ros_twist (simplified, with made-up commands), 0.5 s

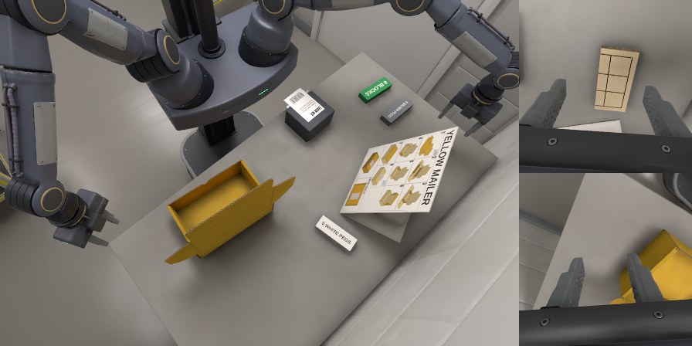R 357 -504 207, 14 9 -99, -64 77 -2, 44. L 594 487 115, 1 -8 -100, 98 21 -1, 80. Base. Camera 699 -299 964, -32 21 -92, 55 83 0

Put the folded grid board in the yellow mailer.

right_twist: {linear: {x: 0.000, y: 0.000, z: 0.000}, angular: {x: 0.00, y: 0.00, z: 0.00}}
right_gripper: {position: 0.045}
left_twist: {linear: {x: 0.026, y: 0.026, z: -0.010}, angular: {x: 0.01, y: 0.01, z: -0.07}}
left_gripper: {position: 0.080}
cmd_vel: {linear: {x: 0.000, y: 0.000}, angular: {z: 0.000}}
